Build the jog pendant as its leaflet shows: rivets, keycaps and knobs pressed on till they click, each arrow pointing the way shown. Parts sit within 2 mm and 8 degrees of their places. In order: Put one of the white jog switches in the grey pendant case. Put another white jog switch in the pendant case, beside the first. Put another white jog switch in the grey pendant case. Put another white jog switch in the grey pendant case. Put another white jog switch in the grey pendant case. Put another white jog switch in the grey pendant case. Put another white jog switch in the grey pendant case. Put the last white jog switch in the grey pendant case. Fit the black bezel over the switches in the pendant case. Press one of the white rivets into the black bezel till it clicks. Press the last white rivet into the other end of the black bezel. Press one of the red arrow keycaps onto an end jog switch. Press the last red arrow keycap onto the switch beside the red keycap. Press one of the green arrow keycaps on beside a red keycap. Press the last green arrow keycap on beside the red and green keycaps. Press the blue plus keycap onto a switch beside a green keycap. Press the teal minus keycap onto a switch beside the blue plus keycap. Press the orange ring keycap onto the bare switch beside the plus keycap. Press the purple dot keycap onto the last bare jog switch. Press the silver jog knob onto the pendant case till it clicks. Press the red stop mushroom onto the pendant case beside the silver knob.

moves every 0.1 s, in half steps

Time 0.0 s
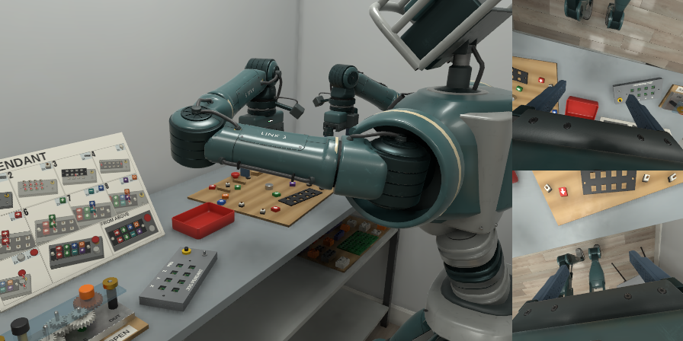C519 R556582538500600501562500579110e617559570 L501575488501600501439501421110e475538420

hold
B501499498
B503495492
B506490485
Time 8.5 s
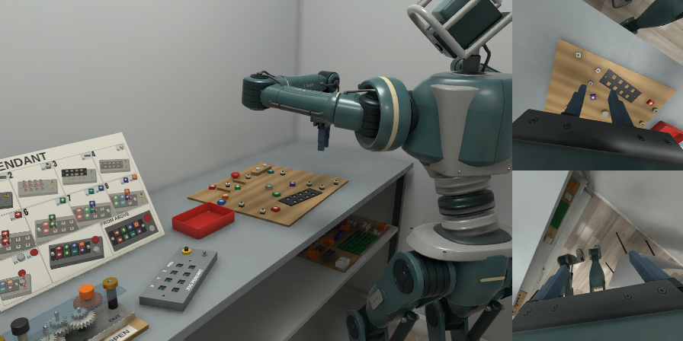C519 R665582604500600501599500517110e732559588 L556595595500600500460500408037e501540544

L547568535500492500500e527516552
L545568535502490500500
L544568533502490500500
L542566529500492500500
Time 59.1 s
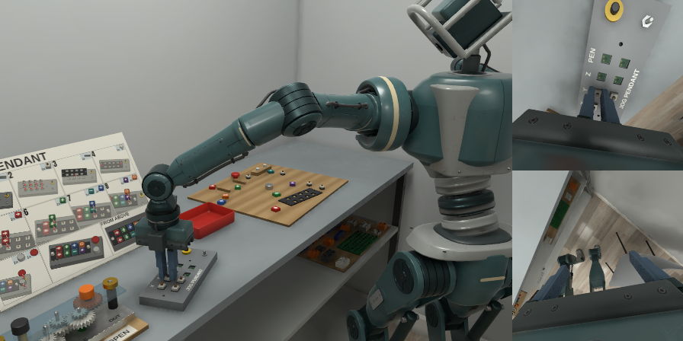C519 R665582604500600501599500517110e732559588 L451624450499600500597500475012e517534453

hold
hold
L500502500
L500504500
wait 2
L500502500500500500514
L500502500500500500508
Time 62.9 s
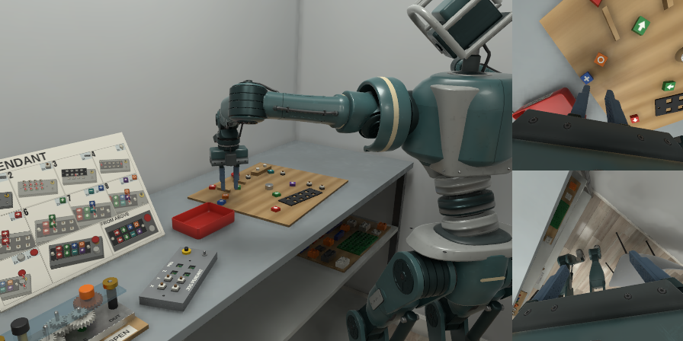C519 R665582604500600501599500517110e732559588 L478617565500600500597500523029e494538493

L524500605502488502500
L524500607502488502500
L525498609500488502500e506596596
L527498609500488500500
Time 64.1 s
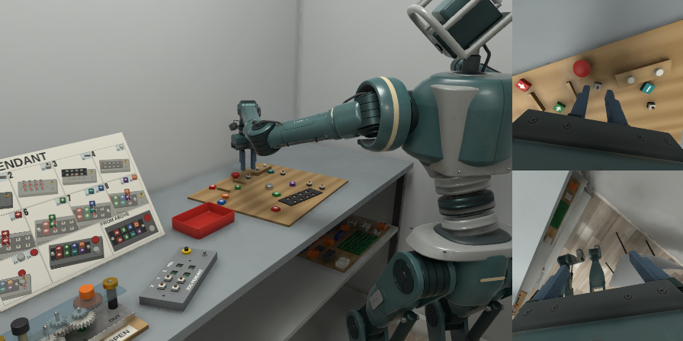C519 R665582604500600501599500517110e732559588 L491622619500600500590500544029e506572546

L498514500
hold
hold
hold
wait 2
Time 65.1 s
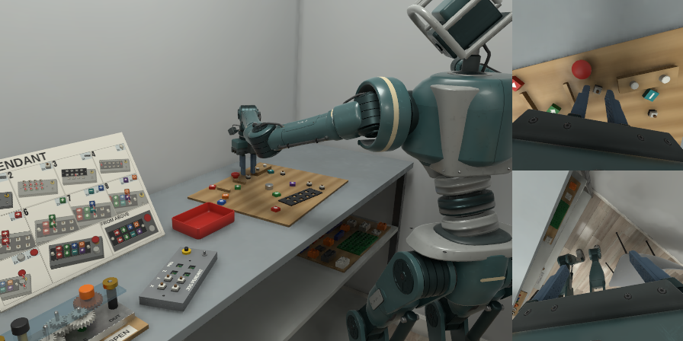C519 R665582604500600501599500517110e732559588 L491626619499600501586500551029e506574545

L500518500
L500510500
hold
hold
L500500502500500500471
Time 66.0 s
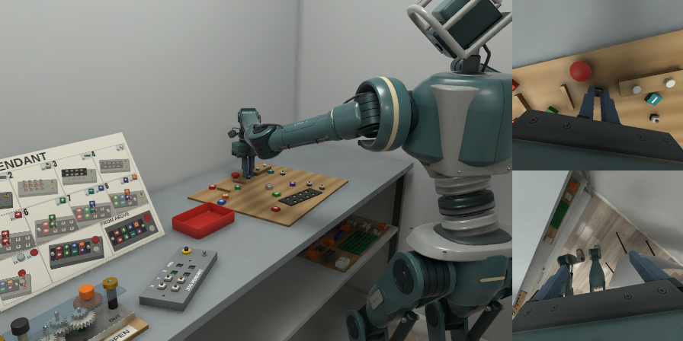C519 R665582604500600501599500517110e732559588 L491628619499600501585500552013e507574546

hold
hold
hold
L500488498
L500476498
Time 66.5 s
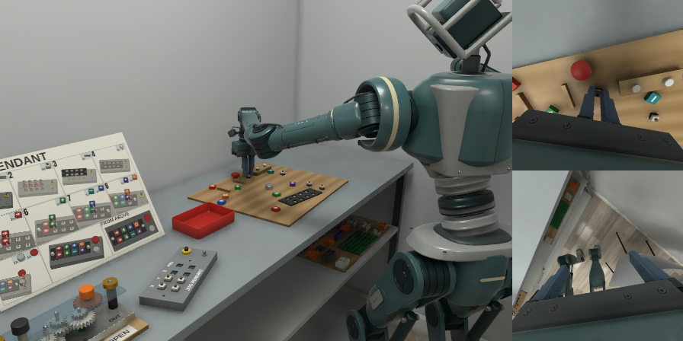C519 R665582604500600501599500517110e732559588 L491627619499600501585500552012e507574545

L499454492500498500500
L497440480
L492448451500494500500
L485468423500490500500
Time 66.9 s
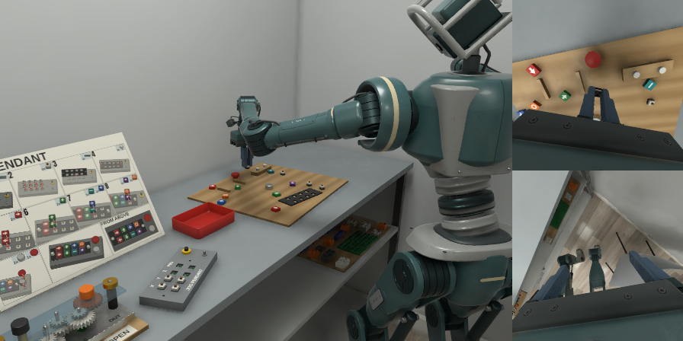C519 R665582604500600501599500517110e732559588 L490615612499600501584500555012e503571540

L481488404500486498500
L480498396498486498500
L479502392498486498500
L479502392500484498500
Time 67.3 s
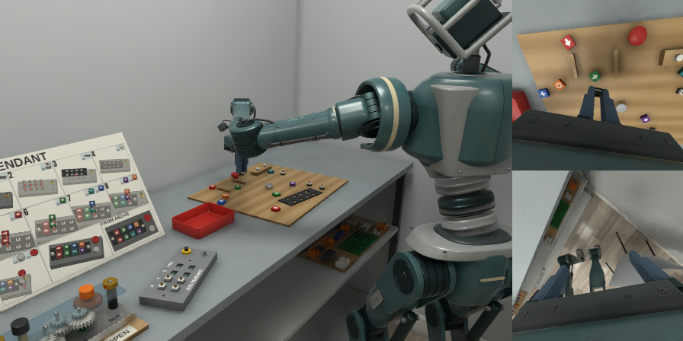C519 R665582604500600501599500517110e732559588 L486614593499600501579501562012e495565518

L480502394500484498500
L481502392498486498500
L482502394498486498500
L479500392500484498500
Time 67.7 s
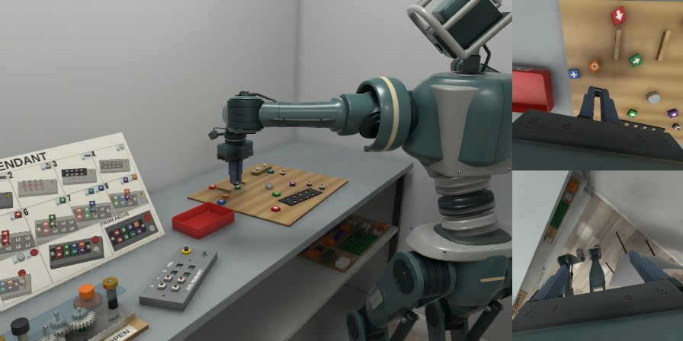C519 R665582604500600501599500517110e732559588 L481615568499600500570501571012e493545498

L480500394500484500500
L480500396500486500500
L482500394500486498500
L480500396500486498500
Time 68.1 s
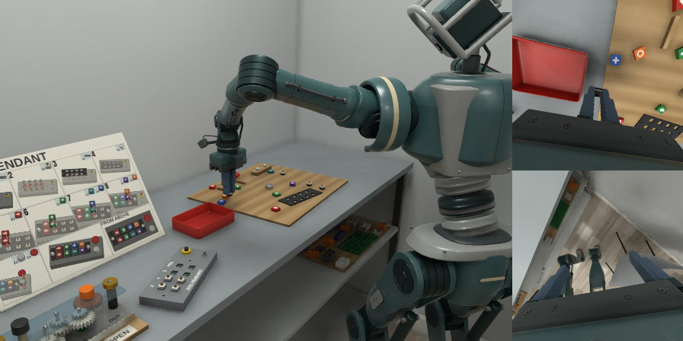C519 R665582604500600501599500517110e732559588 L477614546499600501562500578012e500523486

L480500396500486500500
L480500396498486500500e537462453
L480500394498486500500
L480500396500486500500
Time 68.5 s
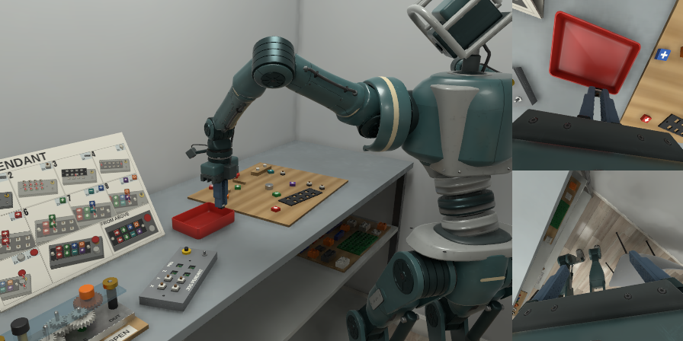C519 R665582604500600501599500517110e732559588 L473615523499600500554500584012e508514476

L480500398500486500500
L480500398500486500500
L480500396498486500500
L478500396498486500500e529502458
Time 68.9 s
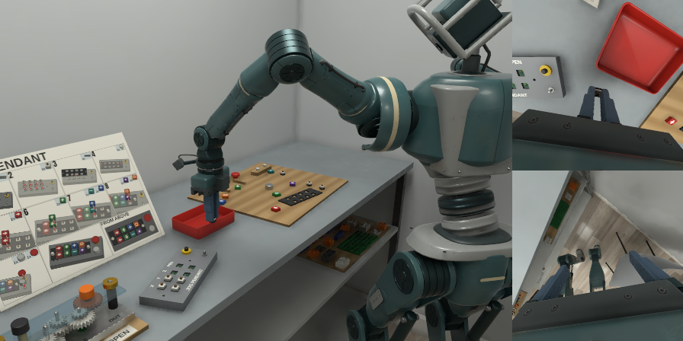C519 R665582604500600501599500517110e732559588 L469614501498600500545501589012e515511468

L478500396500486500500
L480500398500486500500
L480500396500486500500
L480500398500486500500
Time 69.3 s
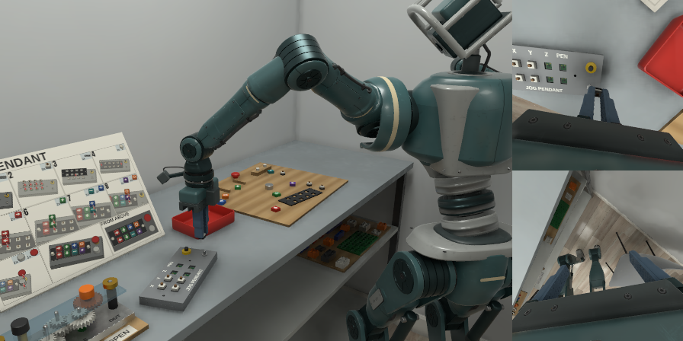C519 R665582604500600501599500517110e732559588 L464615479499600501535500594012e520513460

L478500394498484500500
L479504400498486500500e513526471
L484514416498488500500
L487524433500492500500
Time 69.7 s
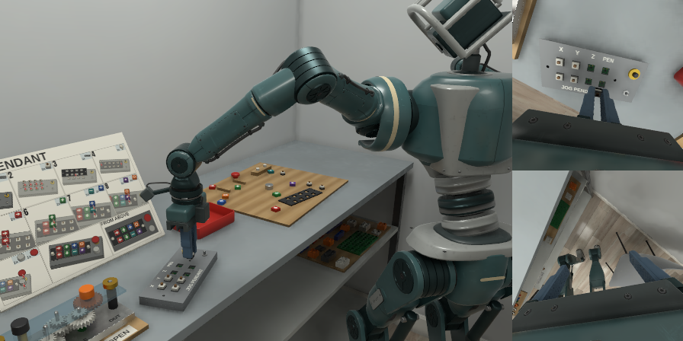C519 R665582604500600501599500517110e732559588 L461616459499600500526500597012e523518454

L492530463500496500500
L496528487
L500520498
L500510500
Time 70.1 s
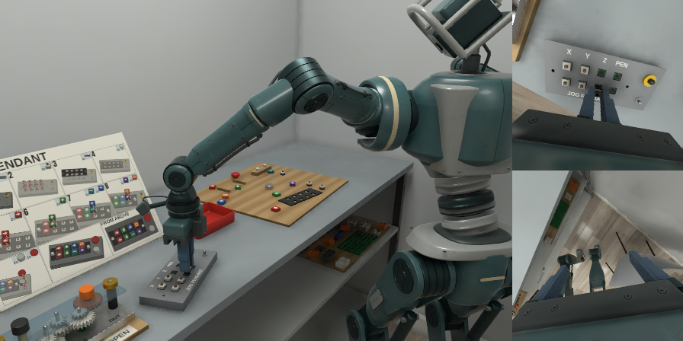C519 R665582604500600501599500517110e732559588 L460622455499600500525500597012e522523453

L500504500
L500502500
hold
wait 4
L498502500
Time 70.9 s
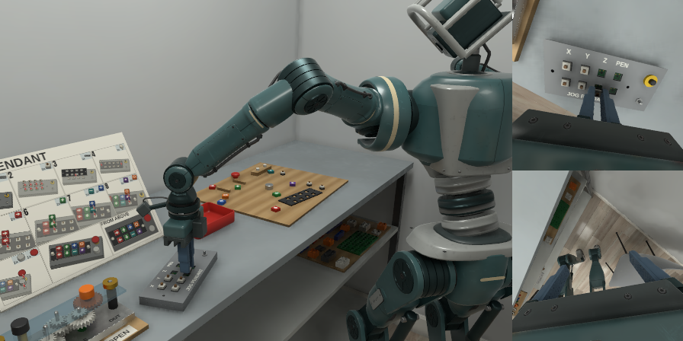C519 R665582604500600501599500517110e732559588 L460622455499600500525500597012e521523453

L494506503
L496508503
L498508500
L500508500500500502500
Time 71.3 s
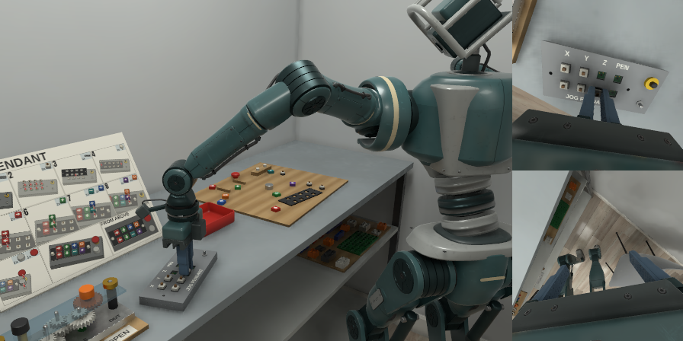C519 R665582604500600501599500517110e732559588 L459624456498600500525500597012e521524453

L500510500
hold
hold
hold
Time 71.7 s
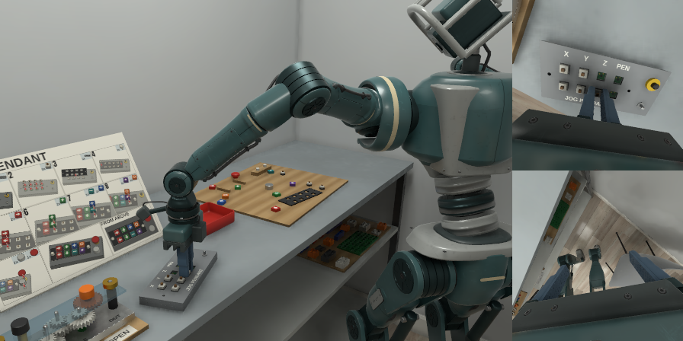C519 R665582604500600501599500517110e732559588 L459625456498600500525500597012e520525453

L500502500500500500514
L500502500500500500508
hold
hold
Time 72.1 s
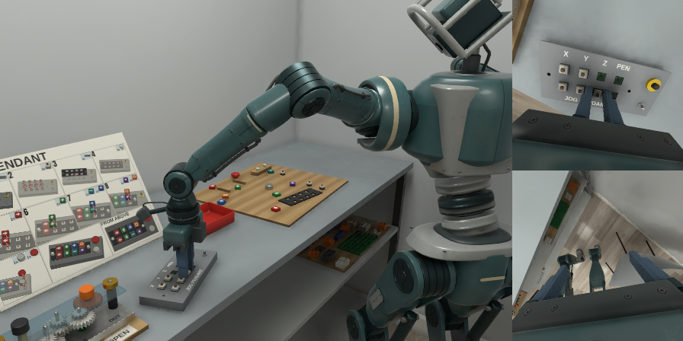C519 R665582604500600501599500517110e732559588 L459625456498600500525500597020e520525453

hold
hold
L500488500
L500476502
L503464508
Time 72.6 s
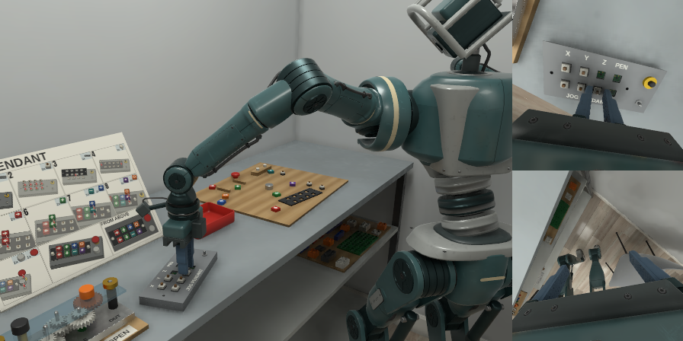C519 R665582604500600501599500517110e732559588 L459621456498600500525500597020e521523453

L507460519500502500509
L518472544500504500500
L527490573500506498500e503470516
L534498592500508498500e497470521
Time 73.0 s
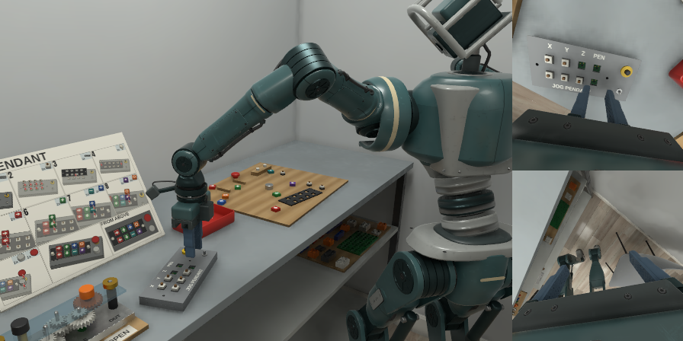C519 R665582604500600501599500517110e732559588 L464617467498600500528501596029e523517455

L537500599500510500500e493468528
L540500601500510500500e487470533
L540500603500510500500
L540500603500510500500
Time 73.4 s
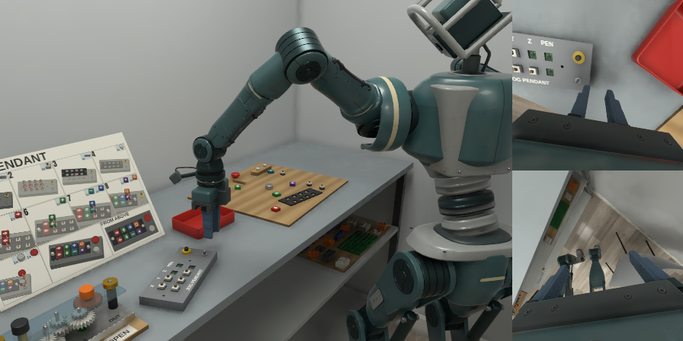C519 R665582604500600501599500517110e732559588 L471617487498600500535501594029e520510462

L538500601502510498500
L538500601502510498500
L538500603500510500500e474496539
L540500603500510500500
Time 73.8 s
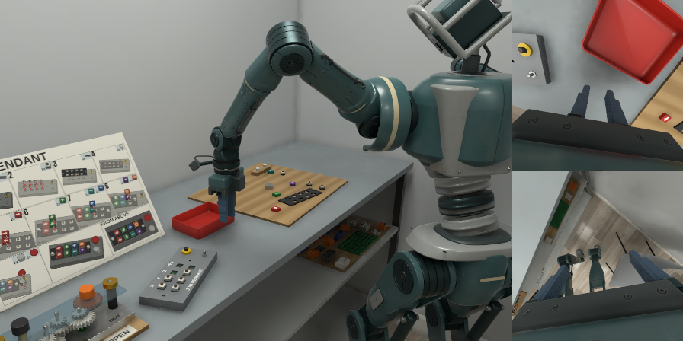C519 R665582604500600501599500517110e732559588 L480617511498600500542501591029e515507471

L538500601500510500500
L538500601500510500500
L538500601502510500500
L538500601502510500500
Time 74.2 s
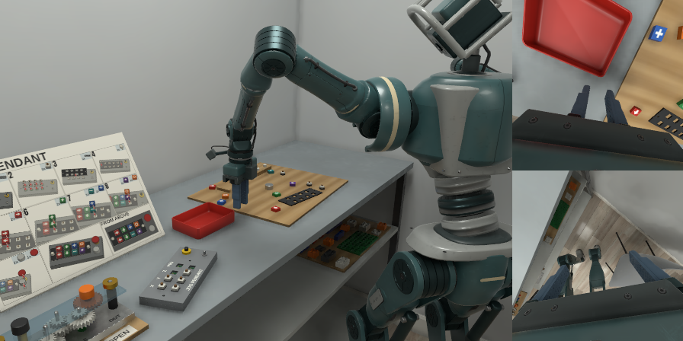C519 R665582604500600501599500517110e732559588 L488617533498600500549501587029e508509481

L538500603502510500500
L536500603500510500500
L536500601500510500500
L538500603500510500500
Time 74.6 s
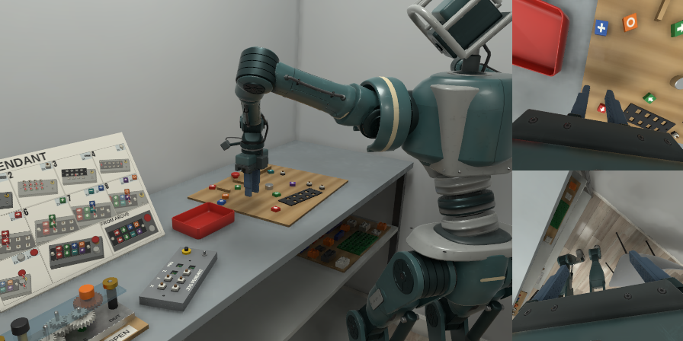C519 R665582604500600501599500517110e732559588 L495617552498600500555501584029e500520490

L538500603502510500500
L536500603502510500500
L534500602502510500500e478682550
L533500600502508500500e501682575
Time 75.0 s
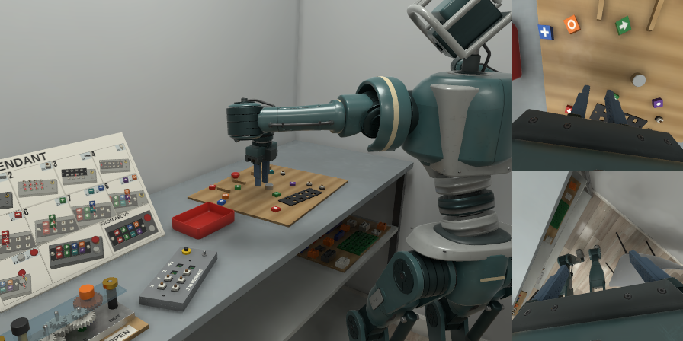C519 R665582604500600501599500517110e732559588 L503617576500600501561500580029e493550500

L536498605502510502500e519650600
L541498609500512502500
L540500605500510502500
L540500603500510502500
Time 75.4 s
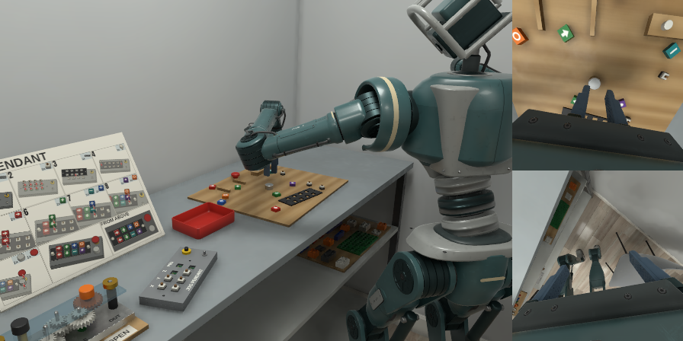C519 R665582604500600501599500517110e732559588 L512617598499600500566500575029e498575523

L540500603500512500500
L540498605502510500500
L538500601502510500500
L534508592502510502500
